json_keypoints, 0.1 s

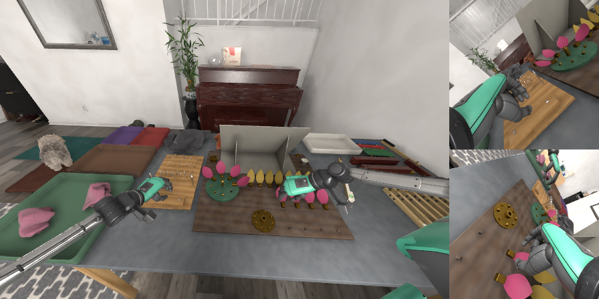R 383 -387 73, 24 -9 -97, 35 94 0, 19, tips 15 23 124, 16 70 126, 7 44 74, -10 41 66, -21 39 59. L 544 74 81, 34 -25 -91, -72 55 -42, 15, tips 15 -31 125, 21 -62 126, 4 -62 126, -12 -62 122, -28 -65 109. Base. Camera 108 -27 592, 76 -25 -60, -30 -95 2
{"right": {"points": [353.7, -376.7, 188.6, 375.7, -405.2, 72.5, 389.3, -369.0, 72.6], "thumb": [15.3, 23.1, 124.1], "index": [15.5, 70.1, 125.6], "middle": [6.5, 43.6, 74.1], "ring": [-10.2, 40.6, 65.6], "little": [-21.5, 39.4, 59.1]}, "left": {"points": [504.2, 104.5, 189.4, 531.7, 84.1, 73.1, 557.2, 64.5, 87.9], "thumb": [15.2, -31.5, 124.6], "index": [21.0, -62.0, 125.7], "middle": [4.1, -61.9, 125.5], "ring": [-12.5, -62.2, 121.7], "little": [-27.6, -64.5, 109.1]}, "base": [0.0, 0.0, 0.000]}

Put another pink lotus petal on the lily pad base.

{"right": {"points": [354.2, -375.6, 158.2, 376.3, -404.4, 42.2, 389.6, -368.2, 42.2], "thumb": [15.1, 23.0, 124.1], "index": [15.4, 69.8, 125.5], "middle": [5.7, 43.6, 74.7], "ring": [-10.3, 40.7, 65.5], "little": [-20.8, 39.5, 59.4]}, "left": {"points": [504.3, 104.5, 189.5, 531.9, 84.1, 73.1, 557.2, 64.5, 87.9], "thumb": [15.2, -31.6, 124.6], "index": [21.0, -61.6, 125.7], "middle": [4.1, -62.2, 125.5]}}
